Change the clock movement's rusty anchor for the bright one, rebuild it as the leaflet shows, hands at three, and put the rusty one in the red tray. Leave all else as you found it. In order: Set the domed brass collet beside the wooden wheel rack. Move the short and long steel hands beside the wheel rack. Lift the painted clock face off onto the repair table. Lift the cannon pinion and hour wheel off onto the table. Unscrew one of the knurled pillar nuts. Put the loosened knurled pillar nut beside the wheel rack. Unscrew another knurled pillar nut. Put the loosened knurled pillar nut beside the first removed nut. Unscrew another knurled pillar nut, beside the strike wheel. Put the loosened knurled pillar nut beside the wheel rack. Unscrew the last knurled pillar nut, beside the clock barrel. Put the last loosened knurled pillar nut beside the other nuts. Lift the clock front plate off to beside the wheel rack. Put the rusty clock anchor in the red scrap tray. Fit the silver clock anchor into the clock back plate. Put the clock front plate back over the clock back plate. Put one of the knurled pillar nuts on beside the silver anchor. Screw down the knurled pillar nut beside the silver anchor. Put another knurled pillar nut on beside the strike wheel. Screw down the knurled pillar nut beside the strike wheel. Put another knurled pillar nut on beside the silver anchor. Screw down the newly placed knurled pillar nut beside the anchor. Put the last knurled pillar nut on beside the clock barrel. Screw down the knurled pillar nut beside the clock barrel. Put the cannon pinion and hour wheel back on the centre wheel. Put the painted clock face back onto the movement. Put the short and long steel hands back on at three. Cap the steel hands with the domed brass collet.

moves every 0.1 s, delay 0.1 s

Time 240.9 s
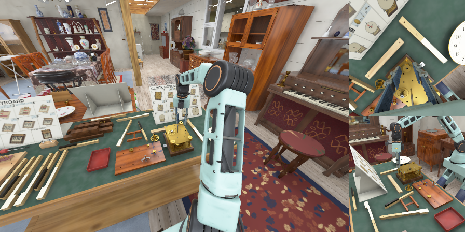C535 R511620405502600499596498471039e533527324

R500500500500530500500
R500500499500530500500
R500500499500530500500
R500500500499530500500
R500500500499530500500
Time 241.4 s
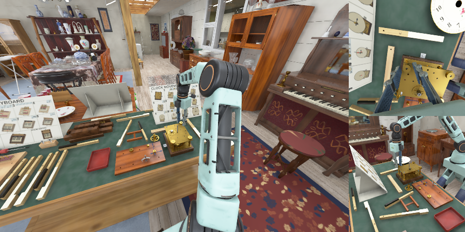C535 R511620405501600498564498423039e529525323

R500500500500530500500
R500499500500530499500
R500500500500530500500
R500501501500530500500
R500500500500530500500
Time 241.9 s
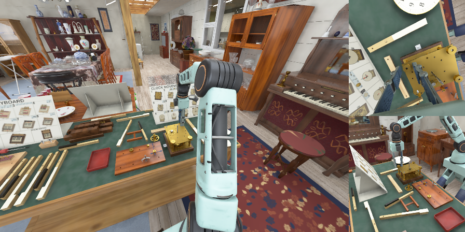C535 R511620406499600497511497401039e526525323

R500500500500530500500
R500500500500530500500
R500500500500530500500
R500500500500530500500
R500500500500530500500
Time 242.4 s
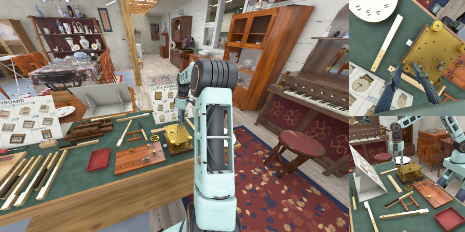C535 R512620406498600498455498411039e522524322

R499500500499530500500
R499500500499530500500
R500500500500530500500
R501500500500530500500
R500500500500530500500
